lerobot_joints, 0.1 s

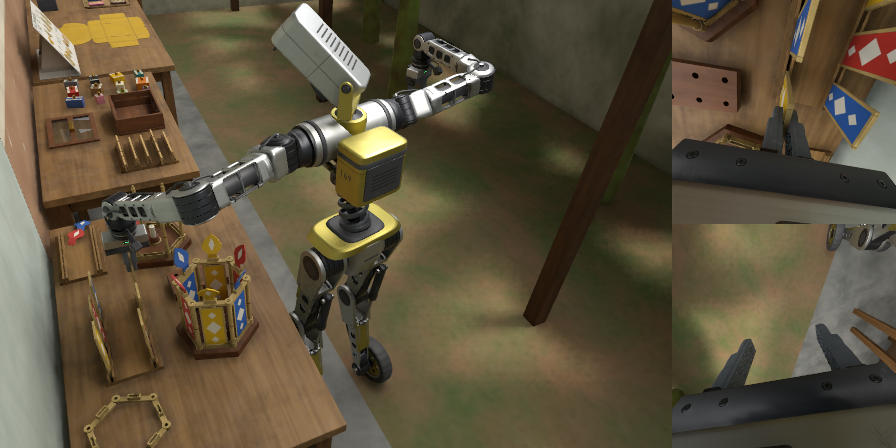R joints 50 109 -46 101 103 -93 -16, 283 -542 363, 0 0 -100, -24 97 0, 77. L joints 77 112 -101 93 92 -66 -32, 203 620 185, 1 3 -100, 22 97 3, 5. Torso joints 476. Base. Camera -952 873 1233, 59 -51 -63, -62 -78 5
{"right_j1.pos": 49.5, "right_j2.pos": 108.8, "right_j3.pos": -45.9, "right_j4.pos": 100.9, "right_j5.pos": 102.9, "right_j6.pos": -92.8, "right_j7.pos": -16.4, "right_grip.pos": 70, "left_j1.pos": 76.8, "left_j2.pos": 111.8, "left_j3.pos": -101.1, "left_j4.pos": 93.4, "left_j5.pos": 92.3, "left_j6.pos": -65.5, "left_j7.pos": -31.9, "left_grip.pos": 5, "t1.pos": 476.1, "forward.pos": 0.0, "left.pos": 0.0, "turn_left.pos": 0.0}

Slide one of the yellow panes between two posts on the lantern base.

{"right_j1.pos": 49.6, "right_j2.pos": 108.7, "right_j3.pos": -45.4, "right_j4.pos": 100.7, "right_j5.pos": 103.0, "right_j6.pos": -93.3, "right_j7.pos": -16.4, "right_grip.pos": 70, "left_j1.pos": 77.4, "left_j2.pos": 114.1, "left_j3.pos": -94.0, "left_j4.pos": 95.2, "left_j5.pos": 92.5, "left_j6.pos": -73.3, "left_j7.pos": -32.1, "left_grip.pos": 0, "t1.pos": 473.3, "forward.pos": 0.0, "left.pos": 0.0, "turn_left.pos": 0.0}
